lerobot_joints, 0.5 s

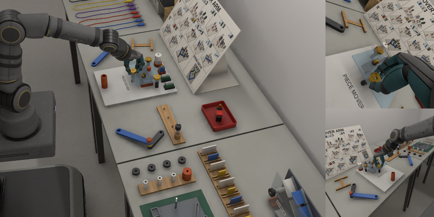R joints -55 4 -50 110 28 35 -40, 490 105 65, -1 0 -100, 89 46 -1, 17, tips 12 23 105, 18 54 105, 4 52 105. Torso joints 346. Camera 353 -1159 1134, 14 69 -71, 99 -16 4
{"j1.pos": -55.3, "j2.pos": 4.5, "j3.pos": -49.7, "j4.pos": 110.5, "j5.pos": 28.4, "j6.pos": 34.9, "j7.pos": -39.7, "grip.pos": 21, "thumb_x.pos": 12.3, "thumb_y.pos": 22.9, "thumb_z.pos": 104.8, "index_x.pos": 18.4, "index_y.pos": 54.0, "index_z.pos": 105.5, "middle_x.pos": 3.9, "middle_y.pos": 51.6, "middle_z.pos": 105.0, "t1.pos": 345.7}

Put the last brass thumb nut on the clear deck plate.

{"j1.pos": -66.4, "j2.pos": 2.1, "j3.pos": -50.7, "j4.pos": 112.5, "j5.pos": -17.9, "j6.pos": 32.1, "j7.pos": 31.0, "grip.pos": 3, "thumb_x.pos": 15.2, "thumb_y.pos": 41.7, "thumb_z.pos": 98.9, "index_x.pos": 16.7, "index_y.pos": 41.9, "index_z.pos": 101.8, "middle_x.pos": 3.4, "middle_y.pos": 46.6, "middle_z.pos": 102.9, "t1.pos": 345.6}
